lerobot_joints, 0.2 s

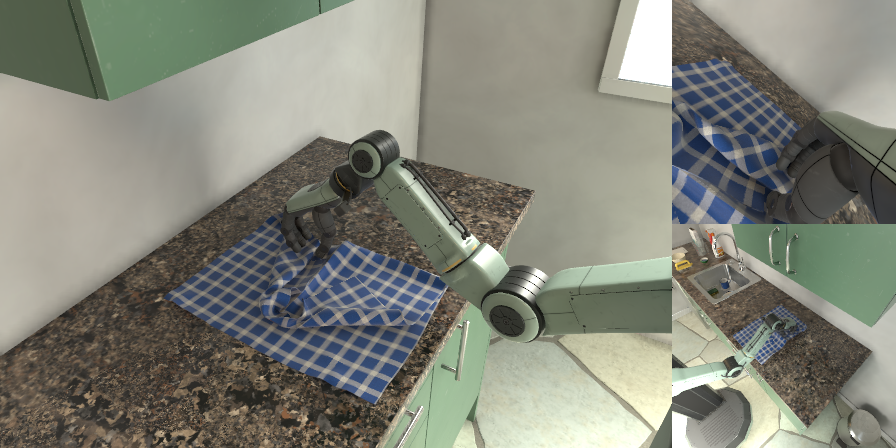R joints -84 49 79 7 -91 -9, 119 746 27, 0 2 -100, -9 100 2, 31, tips 20 34 147, 27 84 149, 5 85 149, -16 84 145. Torso joints 503. Camera -571 223 681, 68 46 -57, 54 -84 -3
{"j1.pos": -83.7, "j2.pos": 49.3, "j3.pos": 79.2, "j4.pos": 7.0, "j5.pos": -90.7, "j6.pos": -8.9, "grip.pos": 27, "thumb_x.pos": 20.2, "thumb_y.pos": 34.3, "thumb_z.pos": 147.4, "index_x.pos": 27.4, "index_y.pos": 83.6, "index_z.pos": 149.1, "middle_x.pos": 5.4, "middle_y.pos": 85.2, "middle_z.pos": 149.2, "ring_x.pos": -16.4, "ring_y.pos": 84.3, "ring_z.pos": 145.2, "t1.pos": 502.6}

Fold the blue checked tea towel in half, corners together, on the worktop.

{"j1.pos": -83.7, "j2.pos": 49.7, "j3.pos": 78.3, "j4.pos": 7.0, "j5.pos": -90.3, "j6.pos": -9.0, "grip.pos": 27, "thumb_x.pos": 20.2, "thumb_y.pos": 35.3, "thumb_z.pos": 147.4, "index_x.pos": 27.4, "index_y.pos": 82.5, "index_z.pos": 149.1, "middle_x.pos": 5.4, "middle_y.pos": 84.3, "middle_z.pos": 149.2, "ring_x.pos": -16.4, "ring_y.pos": 81.3, "ring_z.pos": 145.2, "t1.pos": 502.6}
